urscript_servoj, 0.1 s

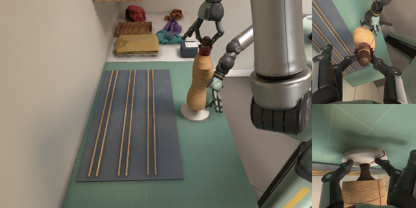R joints 87 63 -123 128 -25 -6 -28, 393 -120 834, 13 61 -78, -98 22 0, 52, tips 0 -35 145, 23 103 129, 0 34 147, -23 101 131. L joints 159 -2 -123 101 -36 61 -149, 404 -65 1198, 0 1 -100, -99 -12 0, 24, tips 0 22 144, 23 -81 144, 0 -20 146, -23 -89 140. Torso joints 722. Base. Camera 85 694 1575, 45 -59 -67, -80 -60 0
servoj([1.5237, 1.1063, -2.1458, 2.2303, -0.4365, -0.1065, -0.4805]) # right
rq_move(150) # right
set_thumb([0.000, -0.035, 0.145]) # right
set_index([0.023, 0.103, 0.129]) # right
set_middle([0.000, 0.034, 0.147]) # right
set_ring([-0.023, 0.101, 0.131]) # right
servoj([2.7787, -0.0355, -2.1435, 1.7670, -0.6266, 1.0671, -2.6078]) # left
rq_move(207) # left
set_thumb([0.000, 0.022, 0.144]) # left
set_index([0.023, -0.081, 0.144]) # left
set_middle([0.000, -0.020, 0.146]) # left
set_ring([-0.023, -0.089, 0.140]) # left
set_torso([0.722])
set_base([0.000, 0.000, 0.0000])

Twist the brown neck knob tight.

servoj([1.5181, 1.0983, -2.1479, 2.2222, -0.4362, -0.1045, -0.4797]) # right
rq_move(154) # right
set_index([0.023, 0.103, 0.128]) # right
set_middle([0.000, 0.032, 0.147]) # right
set_ring([-0.023, 0.104, 0.129]) # right
servoj([2.7788, -0.0332, -2.1467, 1.7634, -0.6245, 1.0700, -2.6165]) # left
rq_move(236) # left
set_thumb([0.000, 0.002, 0.136]) # left
set_index([0.023, -0.080, 0.144]) # left
set_middle([0.000, 0.011, 0.131]) # left
set_ring([-0.023, -0.090, 0.140]) # left
set_base([0.000, 0.000, -0.0002])
